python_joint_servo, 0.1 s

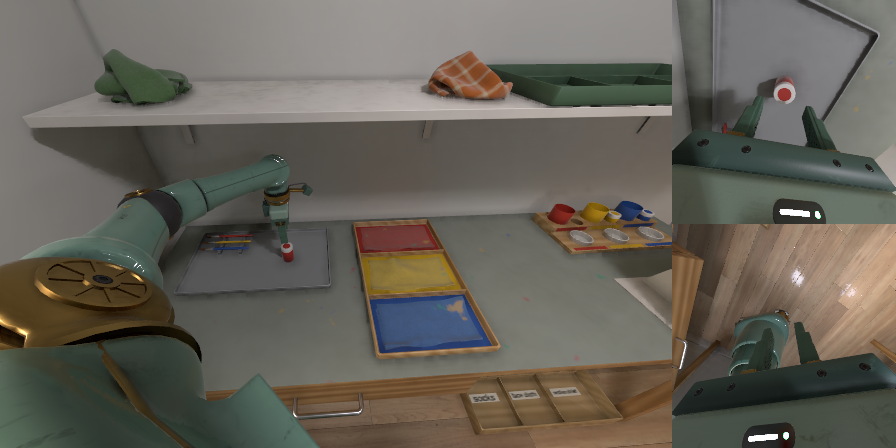R joints 40 59 -49 127 102 -119 97, 361 -270 143, 5 0 -100, 0 -100 0, 30. L joints 46 67 -44 71 105 -101 -11, 446 561 122, 0 0 -100, -64 -77 0, 55. Torso joints 381. Base. Head 41 39. Camera 115 58 629, 58 51 -63, 66 -75 0
right.servo_j([0.701, 1.023, -0.858, 2.222, 1.778, -2.074, 1.689])
right.gripper.move(0.030)
left.servo_j([0.806, 1.165, -0.764, 1.238, 1.832, -1.765, -0.188])
left.gripper.move(0.055)
torso.move(0.381)
base.move(0.000, 0.000, 0.000)
head.move(0.722, 0.682)

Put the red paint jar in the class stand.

right.servo_j([0.702, 1.021, -0.859, 2.220, 1.779, -2.075, 1.689])
left.servo_j([0.808, 1.163, -0.764, 1.234, 1.831, -1.766, -0.189])
base.move(-0.004, 0.003, 0.000)
head.move(0.721, 0.682)
